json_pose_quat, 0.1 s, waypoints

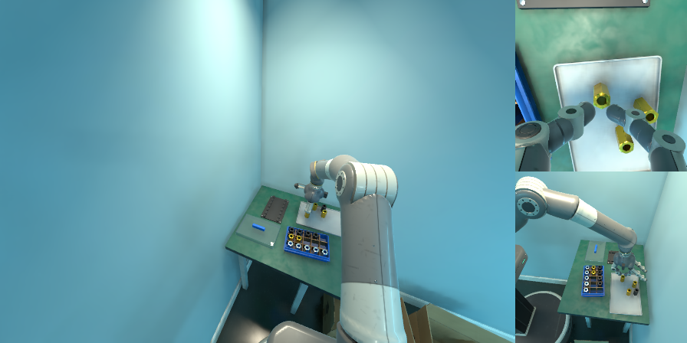R 713 111 887, 5 -1 -100, 99 -16 6, 12, tips 0 -19 176, 30 124 157, 0 16 178, -30 124 157. Base. Camera 21 184 1637, 75 25 -61, 32 -95 0
{"arm": {"position": [0.713, 0.111, 0.887], "rotation": [0.020, 0.762, 0.647, 0.019], "gripper": 0.012, "thumb": [0.000, -0.019, 0.176], "index": [0.030, 0.124, 0.157], "middle": [0.000, 0.016, 0.178], "ring": [-0.030, 0.124, 0.157]}, "base": [0.000, 0.000, 0.000]}

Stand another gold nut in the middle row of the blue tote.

{"arm": {"position": [0.715, 0.111, 0.879], "rotation": [0.023, 0.759, 0.651, 0.017], "gripper": 0.030, "thumb": [0.000, -0.028, 0.176], "index": [0.030, 0.125, 0.157], "middle": [0.000, 0.026, 0.178], "ring": [-0.030, 0.125, 0.157]}, "base": [0.000, 0.000, 0.001]}
